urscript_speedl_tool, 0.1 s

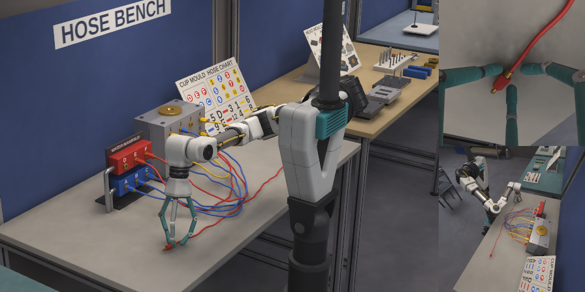R -130 1143 1868, -6 96 -28, 78 -13 -61, 27, tips 0 -21 199, 17 10 199, -17 9 199. Base. Camera 1159, 0 40 92, 100 0 0

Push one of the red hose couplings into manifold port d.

speedl(in_tool([0.000, 0.000, 0.000, 0.00, 0.00, 0.00]), a=5)
rq_move(209)
set_thumb([0.000, 0.000, 0.000])
set_index([0.000, 0.000, 0.000])
set_middle([0.000, 0.000, 0.000])
set_base([0.000, 0.000, 0.00])
